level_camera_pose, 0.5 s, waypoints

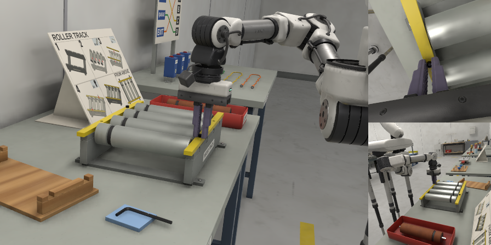R 62 277 928, 0 100 1, -94 0 33, 9. Base. Camera 377, 2 27 96, 100 -9 0
R516569482500600501406500533009 B500500500

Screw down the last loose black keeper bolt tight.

R515569482500600501406500533024
